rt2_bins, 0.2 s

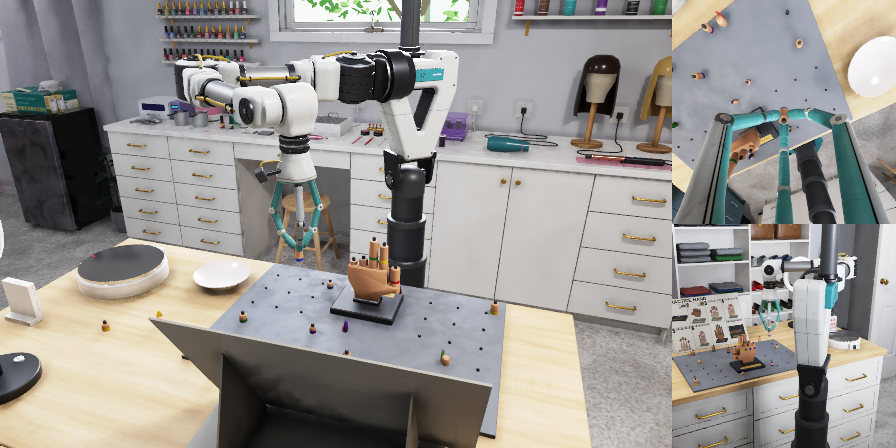R 310 -480 162, 0 0 -100, -97 25 0, 11, tips 0 -12 199, 11 6 199, -10 6 199. Base. Camera 1187 -799 611, -83 39 -40, 42 91 -1

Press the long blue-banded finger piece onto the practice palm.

0 145 161 138 128 128 128 255 128 128 128 128 128 128 128 128 128 128 128 128
